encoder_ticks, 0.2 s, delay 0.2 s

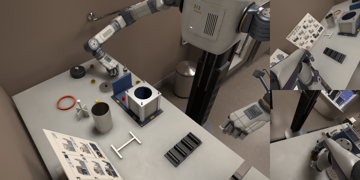R joints 21 58 -30 85 96 -93 -107, 407 -378 895, 0 0 -100, -44 90 0, 20, tips 15 26 124, 24 61 125, 6 62 125, -10 41 66, -21 39 59. L joints 77 94 -80 125 87 -50 4, 432 354 1098, 0 0 -100, -88 48 0, 20, tips 17 -23 106, 17 -72 108, 6 -44 74, -10 -40 66, -22 -39 59. Torso joints 808. Base. Camera 907 404 1678, -46 -53 -71, -73 68 -3
2285,2709,1712,3017,3144,986,836,20,15,26,124,24,61,125,6,62,125,-10,41,66,-21,39,59,2919,3121,1137,3475,3036,1481,2089,20,17,-23,106,17,-72,108,6,-44,74,-10,-40,66,-22,-39,59,808,0,0,2048

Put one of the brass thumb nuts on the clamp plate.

2287,2712,1713,3019,3145,983,838,3,16,41,121,23,55,123,6,55,123,-10,41,61,-20,39,56,2919,3120,1137,3474,3035,1481,2089,20,17,-23,106,17,-72,108,6,-43,73,-10,-40,66,-21,-39,59,808,0,0,2048
